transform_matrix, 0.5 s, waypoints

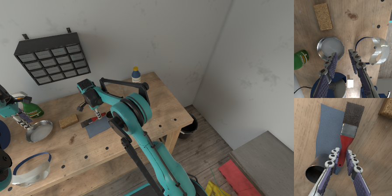R 648 42 59, 0 0 -100, 97 22 0, 19. L 630 360 202, 0 0 -100, -99 -17 0, 35. Camera 48 -31 786, 61 -29 -74, -42 -91 0
right matrix: -0.224 0.975 -0.004 0.648 0.975 0.224 0.001 0.042 0.001 -0.003 -1.000 0.059; gripper: 0.019
left matrix: 0.169 -0.986 -0.002 0.630 -0.986 -0.169 0.001 0.360 -0.002 0.002 -1.000 0.202; gripper: 0.035

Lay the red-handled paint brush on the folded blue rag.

right matrix: -0.222 0.975 -0.003 0.643 0.975 0.222 0.001 0.025 0.002 -0.003 -1.000 0.024; gripper: 0.036
